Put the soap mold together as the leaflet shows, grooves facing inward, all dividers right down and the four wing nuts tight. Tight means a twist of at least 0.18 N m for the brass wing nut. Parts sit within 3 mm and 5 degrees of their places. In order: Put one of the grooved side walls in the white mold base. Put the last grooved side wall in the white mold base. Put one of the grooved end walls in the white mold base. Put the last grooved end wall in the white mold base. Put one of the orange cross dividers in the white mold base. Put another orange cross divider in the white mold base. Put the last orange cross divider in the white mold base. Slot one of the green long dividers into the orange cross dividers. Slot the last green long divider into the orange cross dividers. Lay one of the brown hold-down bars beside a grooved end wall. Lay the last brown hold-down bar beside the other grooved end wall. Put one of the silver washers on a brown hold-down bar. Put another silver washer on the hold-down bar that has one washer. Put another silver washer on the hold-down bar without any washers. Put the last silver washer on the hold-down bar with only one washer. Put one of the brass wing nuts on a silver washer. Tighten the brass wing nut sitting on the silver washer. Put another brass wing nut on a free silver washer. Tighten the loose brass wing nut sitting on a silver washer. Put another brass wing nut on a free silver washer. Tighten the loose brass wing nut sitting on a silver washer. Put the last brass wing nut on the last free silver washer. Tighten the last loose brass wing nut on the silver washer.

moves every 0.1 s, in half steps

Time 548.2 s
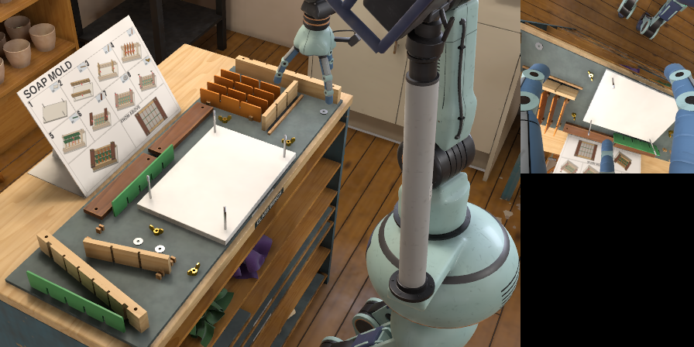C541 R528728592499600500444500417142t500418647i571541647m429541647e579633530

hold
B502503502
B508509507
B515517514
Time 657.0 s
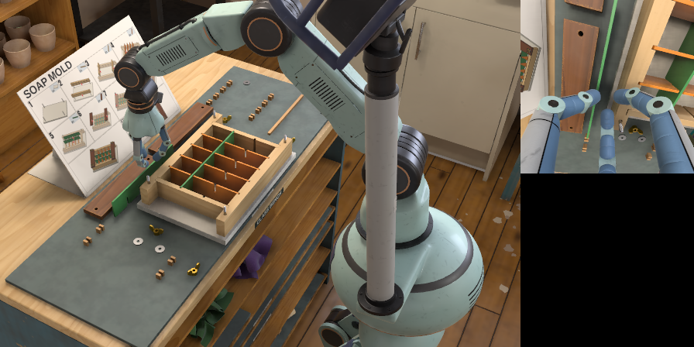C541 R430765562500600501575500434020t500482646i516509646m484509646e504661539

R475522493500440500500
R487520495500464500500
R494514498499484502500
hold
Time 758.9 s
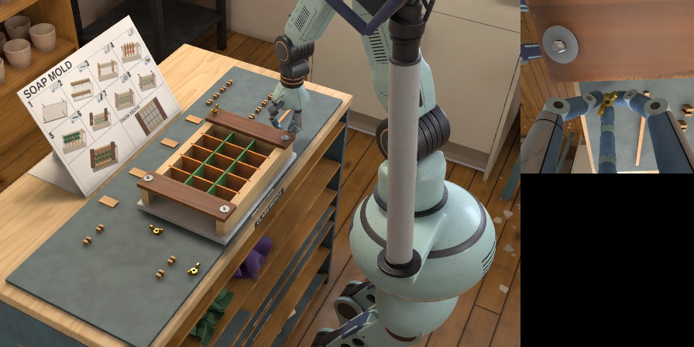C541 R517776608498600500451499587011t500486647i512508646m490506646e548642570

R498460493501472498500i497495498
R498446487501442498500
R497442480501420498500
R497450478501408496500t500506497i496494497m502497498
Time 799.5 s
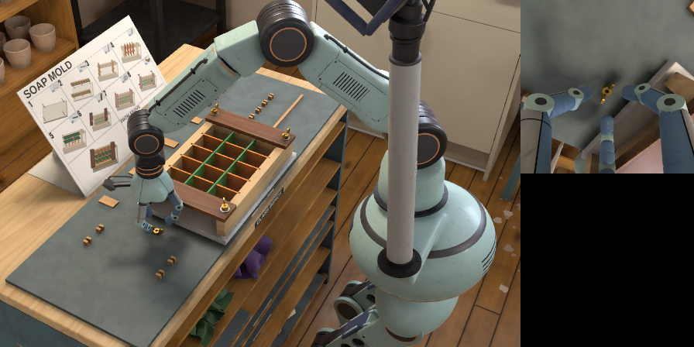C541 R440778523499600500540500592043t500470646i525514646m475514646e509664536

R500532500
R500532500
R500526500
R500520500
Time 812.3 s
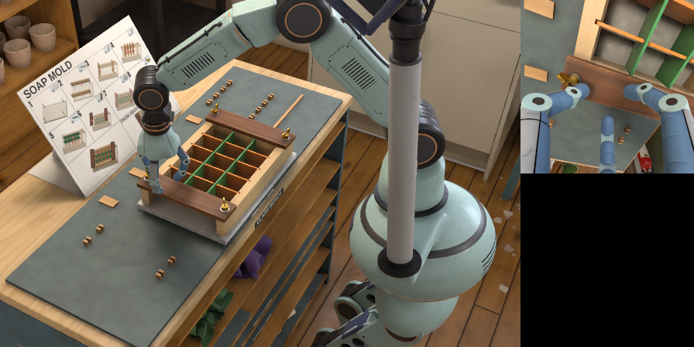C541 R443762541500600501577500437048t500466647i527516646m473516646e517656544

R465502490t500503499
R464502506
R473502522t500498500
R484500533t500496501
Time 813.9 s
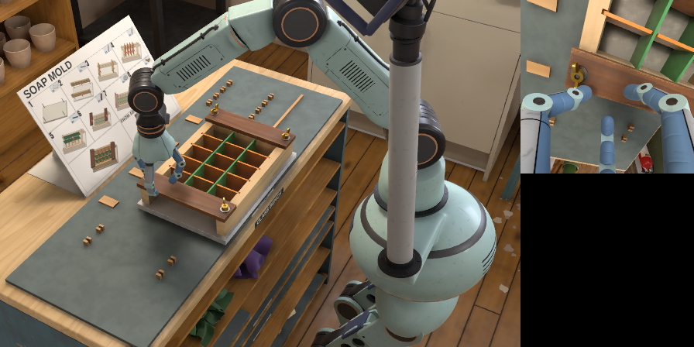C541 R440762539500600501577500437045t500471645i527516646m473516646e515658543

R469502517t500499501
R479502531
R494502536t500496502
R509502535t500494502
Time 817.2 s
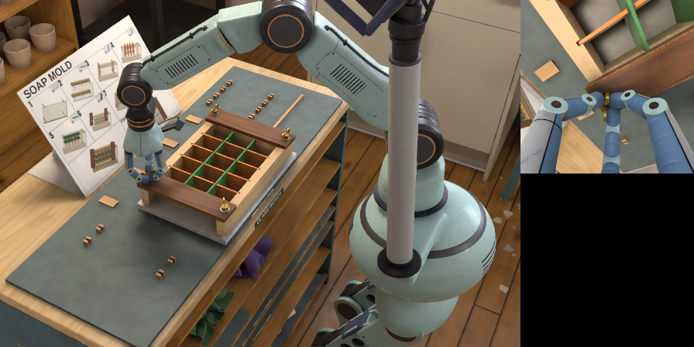C541 R433765548500600500493500400007t500487644i509505643m497511642e510663547

R499498502500600500500m511477485
R497498501499600502500t500521487m504478491
R494500504499598502500t500521487i481492487m512484487
R496502505500600500500i481494489
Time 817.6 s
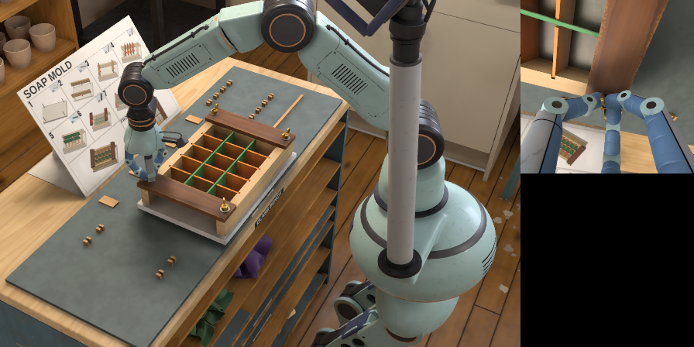C541 R434765547499600500433499426002t500488644i507501641m502508639e511663547

R498502506500600500500t500521488i479491486m511484488
R498502506500600500500i479491485
R498502506500600500500
R500502506500600500500
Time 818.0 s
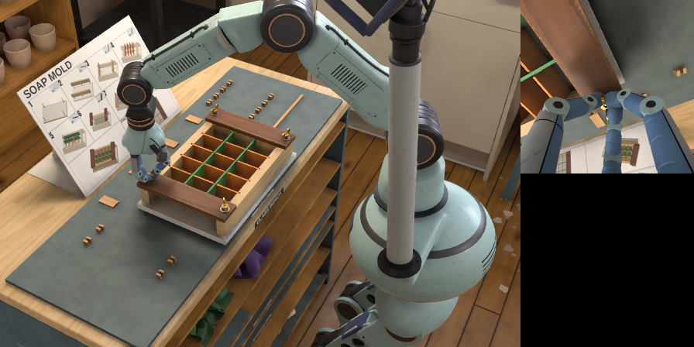C541 R433764547499600500400499501004t500488645i509499642m504509638e511663547

R501502504500600500500i477493484
R502502505500600500500
R503504503498602499500m506483490
R503504503498602499500i475494483m503482492
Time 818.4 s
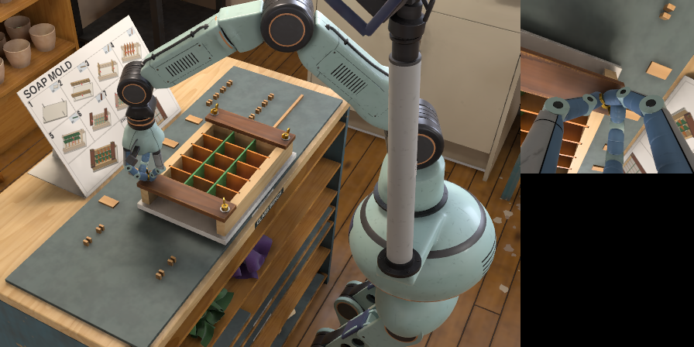C541 R433764548499600500427499569009t500488645i511498642m509510636e511663547

R502504501498602499500
R500504500500580500500i474495483m502483493
R497504501500540500500t500523486i474497484m501483494
R496504501
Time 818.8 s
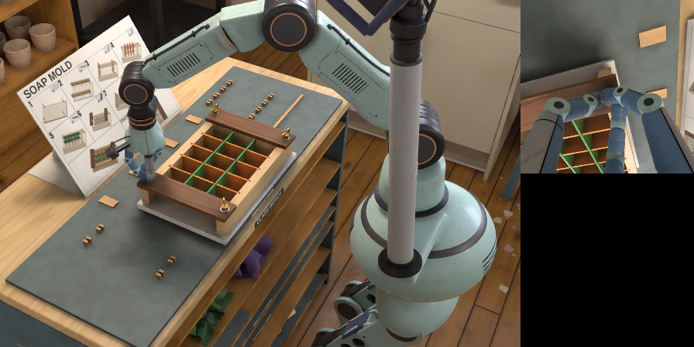C541 R434764548499600501471499596011t500488645i511493641m514508633e511662547

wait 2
Rt500518489i478496487m499489498
Rt500503495i491503496m487497505
Rt500486501i509514504m470507512
Rt500482501i517518505m465510513
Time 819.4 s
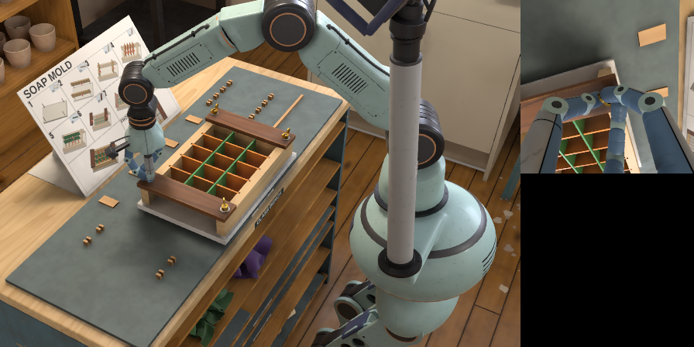C541 R434764548499600500474499596013t500486645i513493641m513508632e511663547

Rt500480502i519521506m459513515
Rt500483502i509515503m454516515
Rt500493500m452518512
Rt500501500m449519511
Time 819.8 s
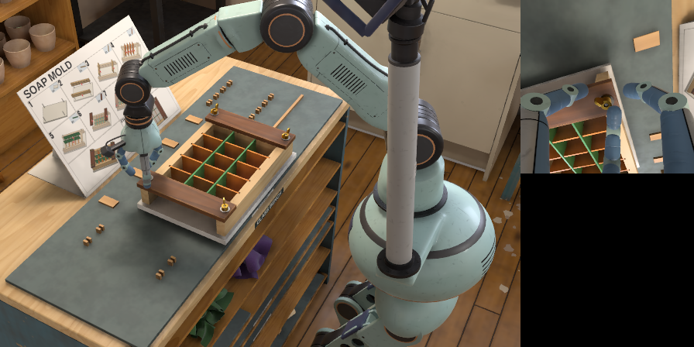C541 R432763547498600500474499597036t500464647i528515647m498511636e511662547

Rm445520510
Rt500503500m442521509
R516516510499500497500m439521509
Rm437521508
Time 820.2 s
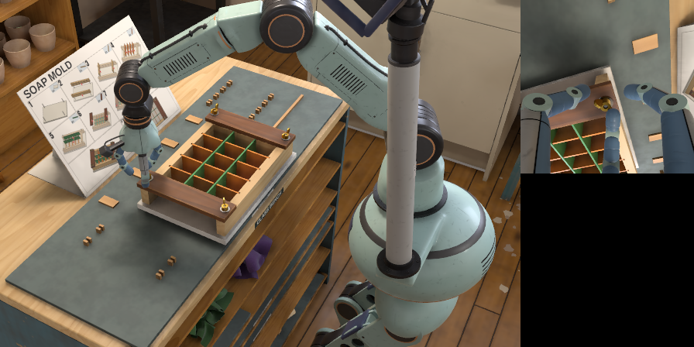C541 R431763547497600500474499596036t500468647i528516647m494512637e511662546

Rm437519508
Rm437518507
Rm437517507
R512524508497492497500m442516505
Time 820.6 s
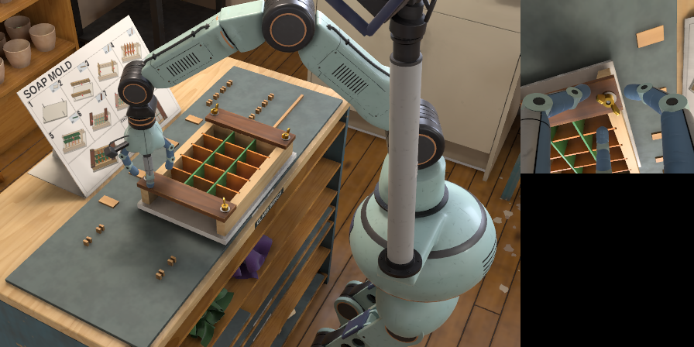C541 R433764548499600501474499597063t500468647i528516647m450520648e511663547

R499506502498476499500m509498500
R501500498500454500500m533490501
R501500498500430500500m534491500
R500500500500412500500m520496499
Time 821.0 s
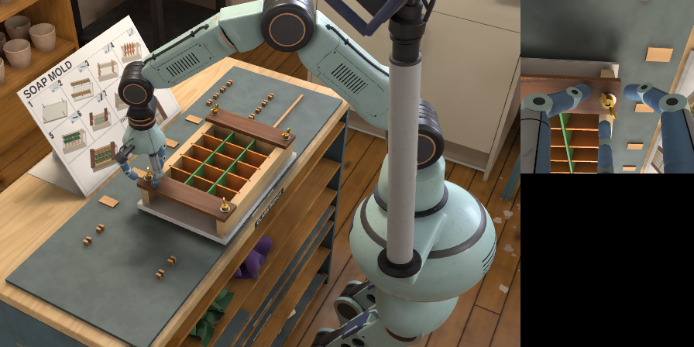C541 R433765548499600500436499577052t500468647i528516647m466516647e511663547

R500500500500406500500m510499499
R500500500500406500500
R500500500500408500500
R500502500501420498500
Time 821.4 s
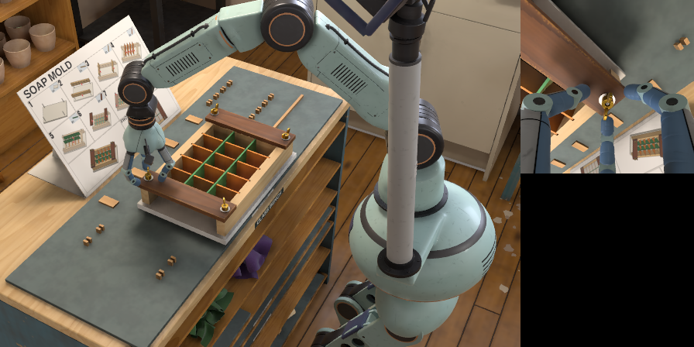C541 R433765548499600499402499518048t500468647i528516647m472516647e511663547

R500502500501444498500
R500500500500466500500
R500500500
hold
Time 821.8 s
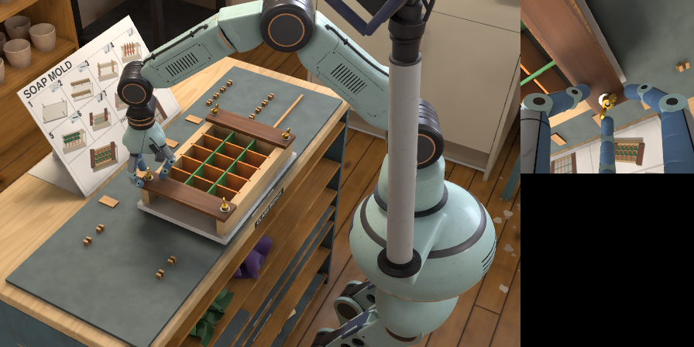C541 R433765548499600499400499497048t500468647i528516647m472516647e511663547

hold
Rt500512500i490494500m511494500
hold
Rt500512500i489493500m511493500
Rt500512500i489493500m511493500
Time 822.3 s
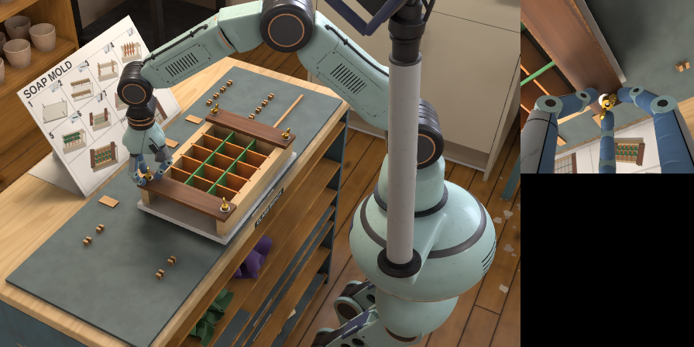C541 R433765548499600499400499497026t500480647i519511647m482511647e511663547

Rt500503499i496498498m504497498
Rt500508495i488493492m513493492
Rt500515490i480488485m521488484
Rt500521487i475485480m525484479
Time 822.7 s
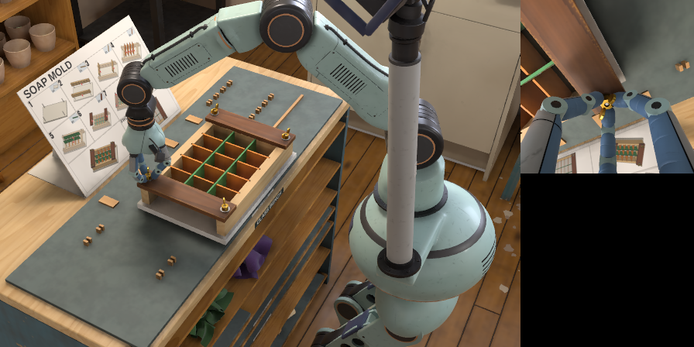C541 R433765548499600499400499497010t500487644i511507644m489508644e510663547

R503498499500522500500i477486483m524484481
R503498499500560500500t500519489
R502498501498588499500m524483480
R503498499498598499500m523481480
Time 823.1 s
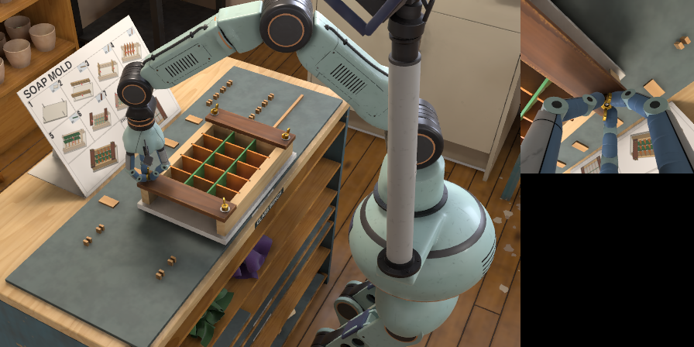C541 R433765548499600499406499535010t500488644i511504643m492511644e511663547

R503498499500600500500i476490483m521478480
R503498499500600500500i476490483m512477486
R504498501500600500500t500520488i476489482m509483490
R504498501499602502500t500519489i476492484
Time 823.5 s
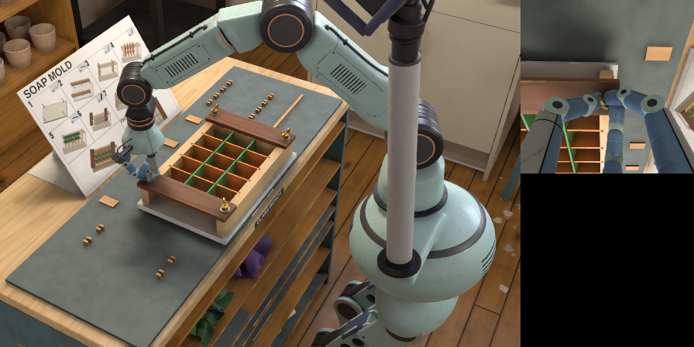C541 R433765548499600500454500589007t500489644i510495640m510507635e511663547

R499502502499578502500t500520488m503485494
R496502501499538502500i475498486
hold
hold
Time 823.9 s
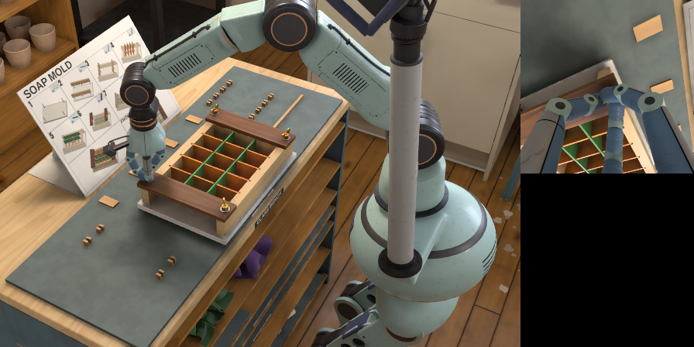C541 R434765548499600501487499599009t500491644i512492640m512505634e511662547

Rt500516490i475501488m499488497
Rt500508495i488498494m500496498
Rt500499500i499500500m500500499
Rt500498500i501501500m498501500
Rt500496499i502503500m496503501
Rt500489500i509509502m482508507
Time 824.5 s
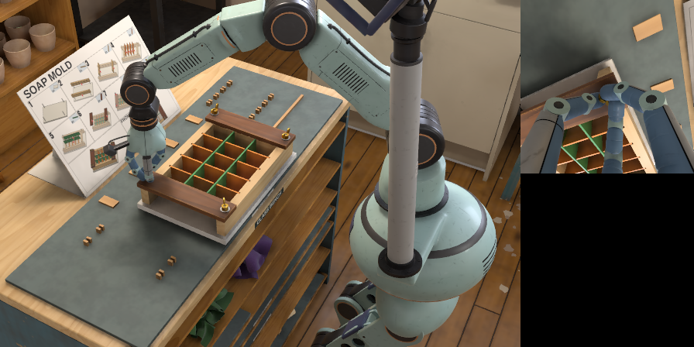C541 R435765548499600500487500599012t500489644i515491640m513505632e511662547

Rt500478501i514517505m465517512
Rt500475502m457515515
R492504499498502499500t500476502i506514504m449521515
Rt500493501i501510502m448520512
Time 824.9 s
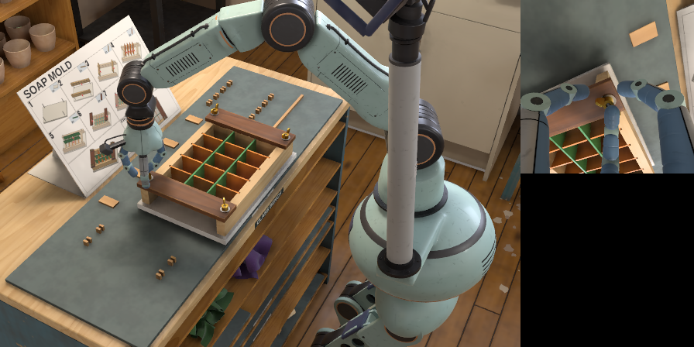C541 R432763547498600500488500599033t500464645i528508645m497508634e511662547

Rt500504500i499507501m447522510
Rt500508500m446522510
Rt500506500i500502500m445521510
Rt500502501m442522510
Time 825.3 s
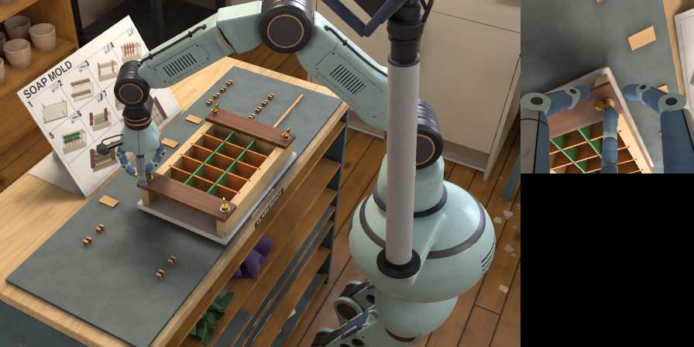C541 R431763547497600500488500599033t500468646i527515646m493509635e511663547

R518512510t500500501m441522510
Rm441521509
Rm503500501
Rm529490501
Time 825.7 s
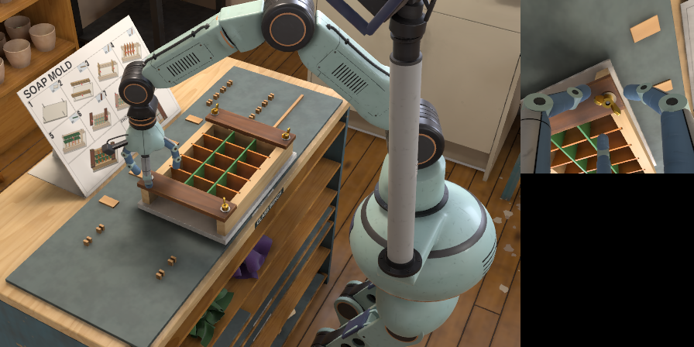C541 R434765548499600500488500599070t500468647i527516646m440527647e511663547

Rm531489500
Rm519493498
Rm509497499
R500498500
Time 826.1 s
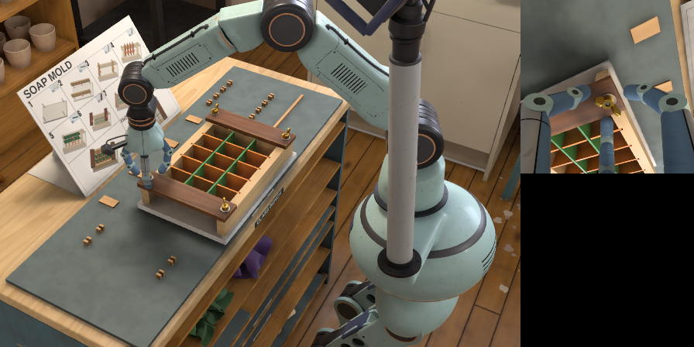C541 R433765548499600500488500599048t500468647i527516646m471516647e511663547

R501492496
R503482491
R513464470
R521448446
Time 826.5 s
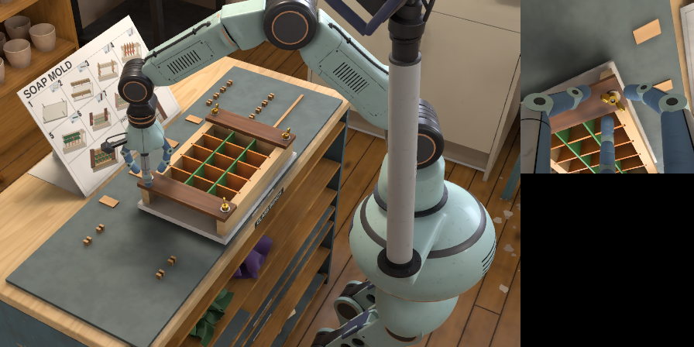C541 R434761545499600500488500599047t500468647i527516646m472516647e513660546

R531432424
R537424413
R539422408
R539426406500500500500
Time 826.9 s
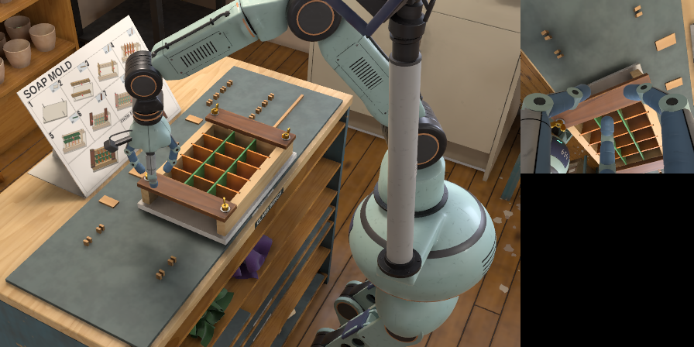C541 R442745527498600500488500599047t500468647i527516646m472516647e523651539

R541430400
R542436398
R541454400
R537474407
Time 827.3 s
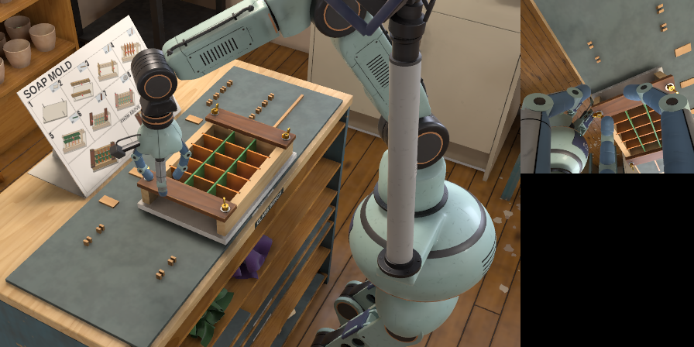C541 R450732508498600500488500599047t500468647i527516646m472516647e531646532

R525508435
R516532461
R508532484
R502520494
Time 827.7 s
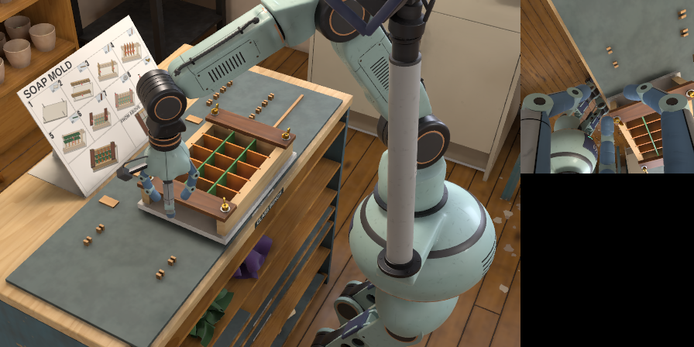C541 R455735495498600500488500599047t500468647i527516646m472516647e531647529

hold
hold
hold
hold
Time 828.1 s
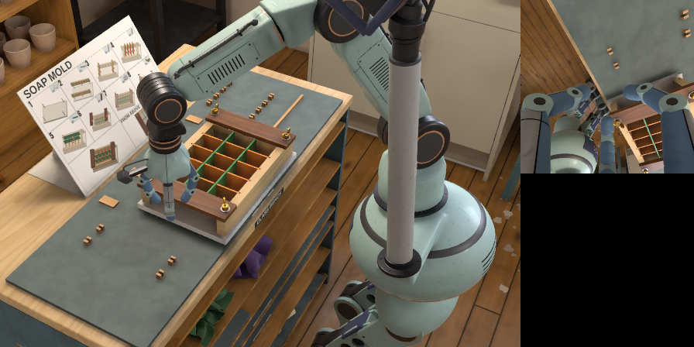C541 R455736495498600500488500599047t500468647i527516646m472516647e531647529

hold
hold
hold
hold
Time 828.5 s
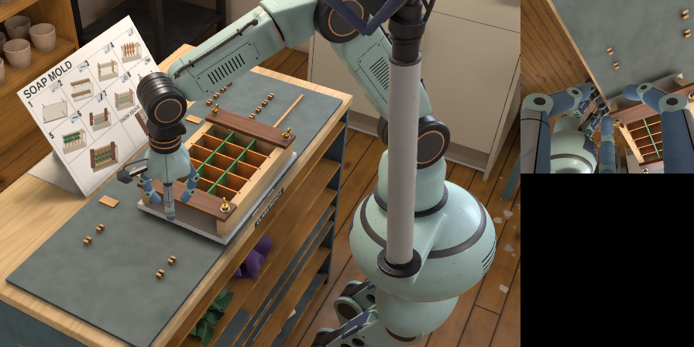C541 R455736495498600500488500599047t500468647i527516646m472516647e531647529

hold
hold
hold
hold
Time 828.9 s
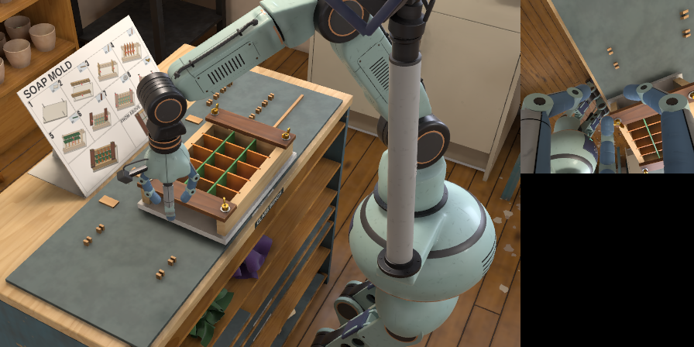C541 R455736495498600500488500599047t500468647i527516646m472516647e531647529

done
